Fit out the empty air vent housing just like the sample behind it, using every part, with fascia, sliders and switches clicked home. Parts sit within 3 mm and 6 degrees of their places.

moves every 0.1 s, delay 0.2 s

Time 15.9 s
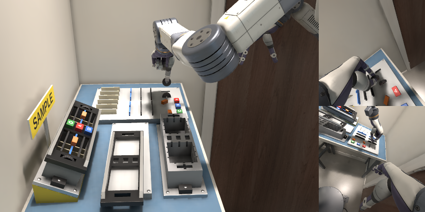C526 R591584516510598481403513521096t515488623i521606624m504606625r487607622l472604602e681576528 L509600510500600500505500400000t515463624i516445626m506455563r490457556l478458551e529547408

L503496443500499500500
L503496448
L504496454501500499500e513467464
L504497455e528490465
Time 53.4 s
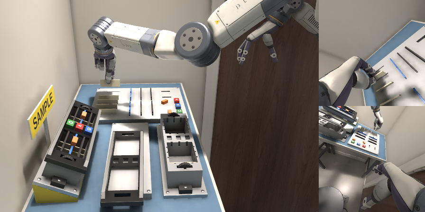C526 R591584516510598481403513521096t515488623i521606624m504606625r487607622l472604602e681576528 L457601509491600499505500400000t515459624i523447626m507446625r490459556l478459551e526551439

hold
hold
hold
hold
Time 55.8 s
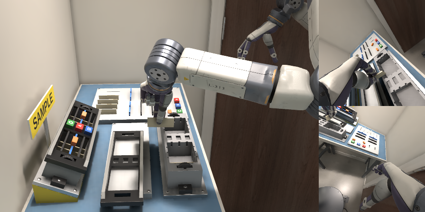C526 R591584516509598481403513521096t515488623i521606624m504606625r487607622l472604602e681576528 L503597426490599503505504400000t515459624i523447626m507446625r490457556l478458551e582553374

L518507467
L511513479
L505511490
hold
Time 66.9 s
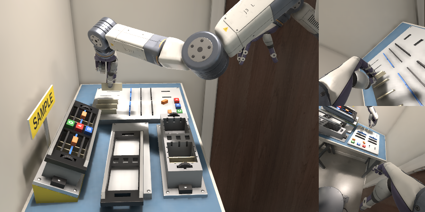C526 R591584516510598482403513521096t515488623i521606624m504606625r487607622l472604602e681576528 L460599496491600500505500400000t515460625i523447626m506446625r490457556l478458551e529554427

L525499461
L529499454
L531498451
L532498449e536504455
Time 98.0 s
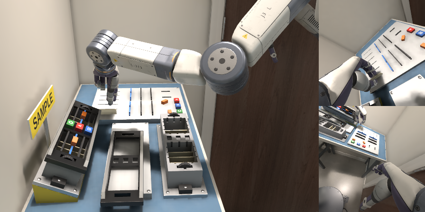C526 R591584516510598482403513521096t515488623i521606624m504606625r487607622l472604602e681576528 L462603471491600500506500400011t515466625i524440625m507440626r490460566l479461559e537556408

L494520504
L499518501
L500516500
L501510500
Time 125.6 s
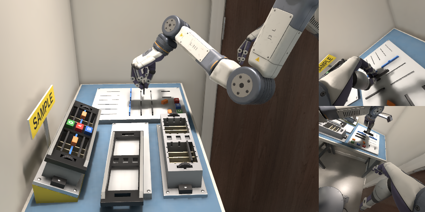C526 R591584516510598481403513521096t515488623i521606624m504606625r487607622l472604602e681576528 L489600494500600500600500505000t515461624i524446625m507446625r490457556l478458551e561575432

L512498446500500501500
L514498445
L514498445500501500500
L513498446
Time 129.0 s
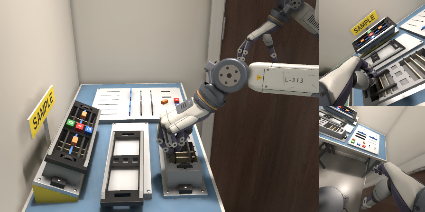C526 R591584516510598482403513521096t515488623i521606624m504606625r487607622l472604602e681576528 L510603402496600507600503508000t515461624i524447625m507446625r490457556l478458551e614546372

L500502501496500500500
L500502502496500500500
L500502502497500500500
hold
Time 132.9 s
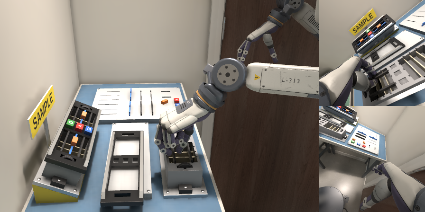C526 R591584516510598482403513521096t515488623i521606624m504606625r487607622l472604602e681576528 L510603404496600501600504508010t515465624i524440626m507440625r490459560l478460555e614549374

L484499547r500500502l501501503
L482501552r500500502
L481501555r500500502l500500502
L482501555499501499500r500500502e461526528
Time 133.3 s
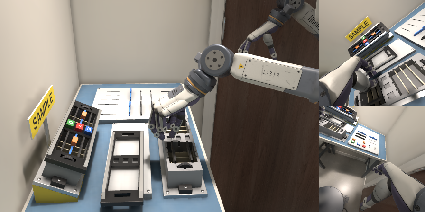C526 R591584516510598482403513521096t515488623i521606624m504606625r487607622l472604602e681576528 L506601418497600501600503508010t515466624i524440626m507440625r490459563l479461558e606556378

L482501555r500500502l500500501e461522529
L482501554e462521533
L482501555r500501501e464520537
L482501554
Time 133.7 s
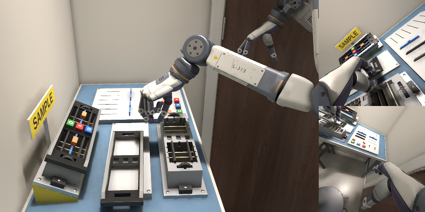C526 R591584516510598482403513521096t515488623i521606624m504606625r487607622l472604602e681576528 L498601440498600501600502507010t515466624i524441626m507440625r490459565l478461559e592567390

L482501555
L482501555500501499500
L482502555
L482502555
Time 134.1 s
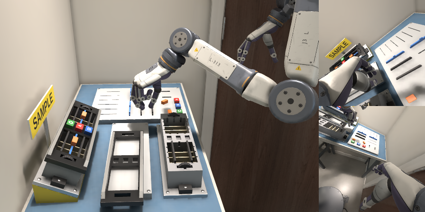C526 R591584516510598482403513521096t515488623i521606624m504606625r487607622l472604602e681576528 L491602462498600500600502507010t515466624i524441626m507440625r490460566l479461559e578574405

L483501555
L483501555e473498545
L482501555
L482501554500501500500
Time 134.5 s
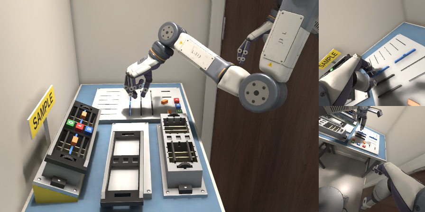C526 R591584516510598482403513521096t515488623i521606624m504606625r487607622l472604602e681576528 L484602483499600500600501506010t515466624i524441626m507440625r490460566l479461559e566576424

L484502550
L487505542
L491512530500500500500
L494519518
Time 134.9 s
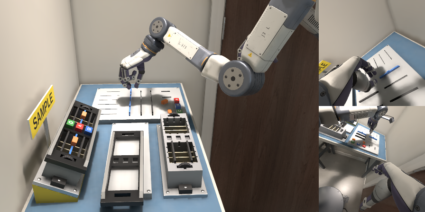C526 R591584516510598482403513521096t515488623i521606624m504606625r487607622l472604602e681576528 L478603504500600500600500506010t515466624i524441626m507440625r490460566l479461559e557574442

L497521508
L499519503
L500517500
L501516500
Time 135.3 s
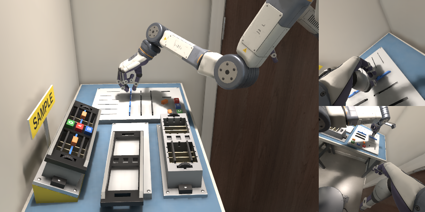C526 R591584516510598482403513521096t515488623i521606624m504606625r487607622l472604602e681576528 L475610511500600500600500506010t515466624i524441626m507440625r490460566l479461559e555572450

L501510500
L500504500
hold
Lt500496500i500506500m500505500
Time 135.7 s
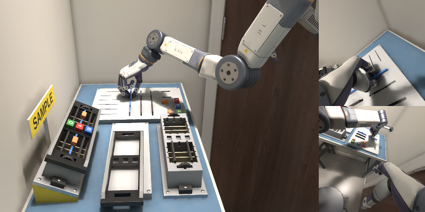C526 R591584516509598482403513521096t515488623i521606624m504606625r487607622l472604602e681576528 L476615511499600500600501505010t515466624i524441626m507440625r490460566l479461559e556572450

hold
Lt500496500i500507499m500506500
Lt500496500i500505499m500506500
Lt500498499i499503499m500501499
Lt501493497i498504498m499502498r500500498l500500499
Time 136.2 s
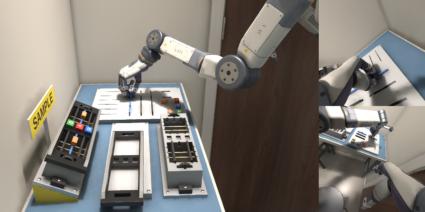C526 R591584516510598482403513521096t515488623i521606624m504606625r487607622l472604602e681576528 L475615511499600500600501506002t515463625i524446626m507446626r490460566l479461559e556572450

Lt501488495i498506497m499504496r500500497l501500497
Lt501487495i498507497m499505497r500500497
Lt501489497r500500497l501499497
L501499500r500500497
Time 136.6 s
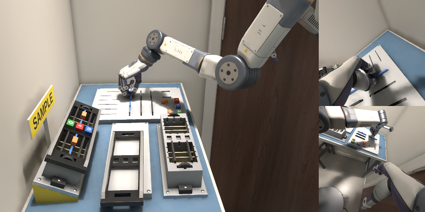C526 R591584516510598482403513521096t515488623i521606624m504606625r487607622l472604602e681576528 L475615511499600500600501506000t515461624i524447625m506446625r490460564l479461558e556572450

L500492500r500500497l500500498
L500483499r500500497l500500498
L500476498
L501474496t501489496r500499497l500499498
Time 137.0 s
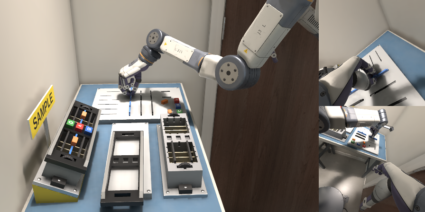C526 R591584516510598482403513521096t515488623i521606624m504606625r487607622l472604602e681576528 L476613511500600500600500506000t515461624i524447625m506446625r490460560l479460555e556572450

L503476491
L505480486
L507487482r500499499l500499499e501503483
L507492482
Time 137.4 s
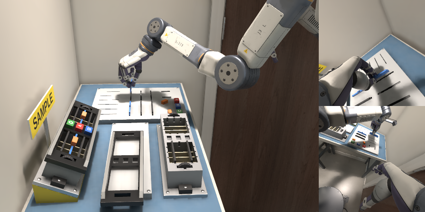C526 R591584516510598482403513521096t515488623i521606624m504606625r487607622l472604602e681576528 L476604509499600500600501506000t515461624i524447625m506446625r490459557l479459552e555572449

L504497488
L502499495r499499499l500499499
hold
hold
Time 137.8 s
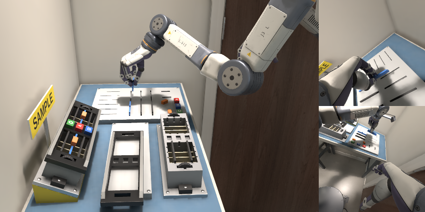C526 R591584516510598482403513521096t515488623i521606624m504606625r487607622l472604602e681576528 L479601503499600500600501506000t515461624i524447625m506446625r490459557l478459552e556573443

hold
L503500491
L507500480
L512499467
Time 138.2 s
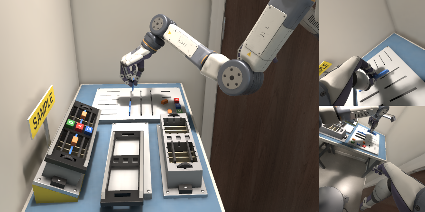C526 R591584516510598482403513521096t515488623i521606624m504606625r487607622l472604602e681576528 L479601503500600500600500506000t515461624i524447625m506446625r490458556l478458551e556573443

L515498460
L517498453
L519499449
L520499446
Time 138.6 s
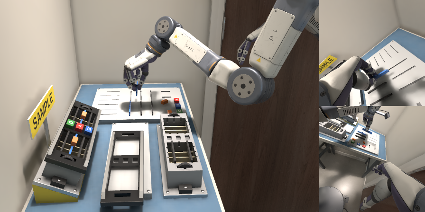C526 R591584516510598481403513521096t515488623i521606624m504606625r487607622l472604602e681576528 L484600490499600500600501506000t515461624i524447625m506446625r490458556l478458551e561575433

L520499447500500500500e527496452
L520499446e528493452
L520498446e531490454
L520498446e534488457
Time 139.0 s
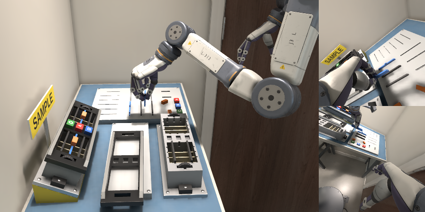C526 R591584516509598481403513521096t515488623i521606624m504606625r487607622l472604602e681576528 L491600468499600500600501505000t515461624i524447625m506446625r490458556l478458551e571576415

R500500500 L520498446e536484459
L520499446499500501500e538481460
L520499446e539478463
L521499446e540475465
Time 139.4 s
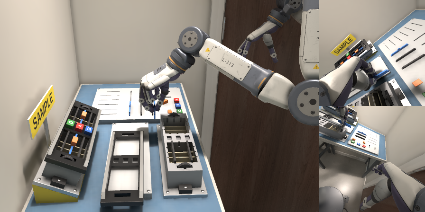C526 R591584516509598481403513521096t515488623i521606624m504606625r487607622l472604602e681576528 L499599447499600500600501505000t515461624i524447625m506446625r490458556l478458551e584571397

L520498446e539470466
L520499446e537463464
L520499447e536461468
L518499451e533465476
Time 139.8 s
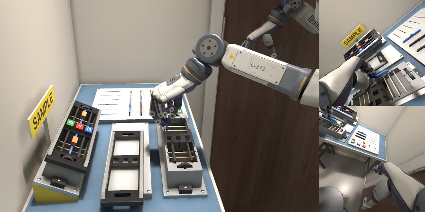C526 R591584516509598481403513521096t515488623i521606624m504606625r487607622l472604602e681576528 L507598425498600500600502505000t515461624i524447625m506446625r490458556l478458551e600561383

L516500457e530470483
L512506468e522479491
L508512480e514490498
L503511491e507498501
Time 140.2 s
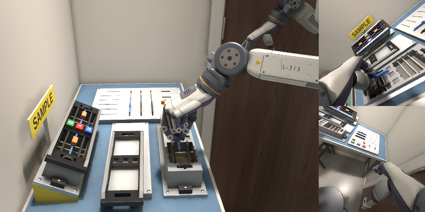C526 R591584516510598482403513521096t515488623i521606624m504606625r487607622l472604602e681576528 L514598406498600500600502505000t515461624i524447625m506446625r490458556l478458551e613547372

Le503500500
hold
hold
hold
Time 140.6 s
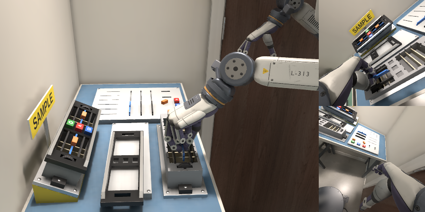C526 R591584516510598482403513521096t515488623i521606624m504606625r487607622l472604602e681576528 L515601403498600500600502505000t515461624i524447625m506446625r490458556l478458551e617544372

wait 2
L499500500504498499500t501489496m500504499r500499500
L499501500507497498500
L500502499506497499500
L500502500504499500500m500506497
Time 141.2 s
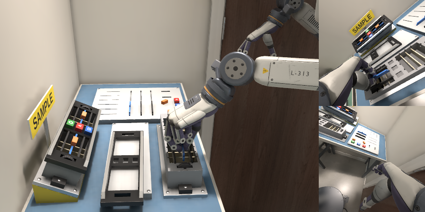C526 R591584516510598482403513521096t515488623i521606624m504606625r487607622l472604602e681576528 L515601403498600501600501506000t515461624i524447625m506446625r490458556l478458551e617544371

L500502500
L500502499
L500503499
L500503498
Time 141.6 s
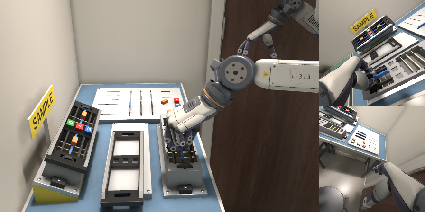C526 R591584516510598482403513521096t515488623i521606624m504606625r487607622l472604602e681576528 L515602403499600507600500508000t514461624i524447625m507445626r490457556l478458551e617543371

L500503498499500499500
L500503499497500499500
L500504500496500500500
L500504500495500500500
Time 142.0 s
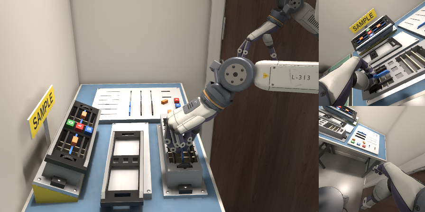C526 R591584516509598481403513521096t515488623i521606624m504606625r487607622l472604602e681576528 L515603403499600507600500508000t515461624i524447625m507446625r490457556l478458551e616544371

hold
hold
L500500499
hold
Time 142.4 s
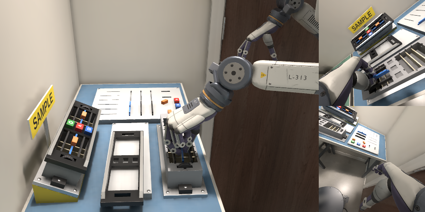C526 R591584516510598482403513521096t515488623i521606624m504606625r487607622l472604602e681576528 L515604403500600502600500508000t515461624i524447625m507446625r490457556l478458551e616546373

hold
L500501499
L500502499
L500503499
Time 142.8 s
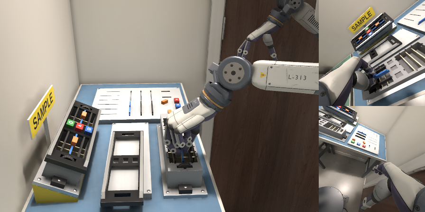C526 R591584516510598482403513521096t515488623i521606624m504606625r487607622l472604602e681576528 L515604403500600502600500508000t515461624i524447625m507446625r490457556l478458551e616546373

L500503499
Li499506498m499506497
hold
hold
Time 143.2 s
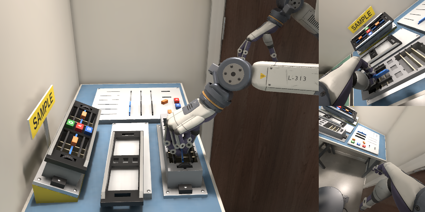C526 R591584516510598482403513521096t515488623i521606624m504606625r487607622l472604602e681576528 L515605403500600502600500508000t515461624i524447625m507446625r490457556l478458551e616546373

hold
hold
L500498499
L500495499
L500492499
